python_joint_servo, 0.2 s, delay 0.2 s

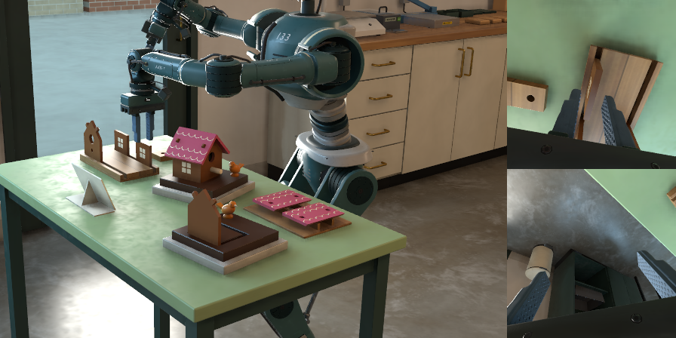R joints 90 72 -66 123 -100 100 -116, 428 -332 241, 40 -13 -91, 30 95 0, 110. L joints 88 14 -90 78 88 -90 -5, 502 21 95, 0 1 -100, 94 34 0, 28. Torso joints 380. Base. Camera 880 2028 678, -31 -90 -31, -95 32 3
right.servo_j([1.565, 1.264, -1.145, 2.153, -1.749, 1.752, -2.020])
right.gripper.move(0.110)
left.servo_j([1.539, 0.237, -1.563, 1.367, 1.538, -1.571, -0.089])
left.gripper.move(0.028)
torso.move(0.380)
base.move(0.000, 0.000, 0.000)

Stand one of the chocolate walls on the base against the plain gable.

left.servo_j([1.492, 0.235, -1.584, 1.359, 1.500, -1.530, -0.101])
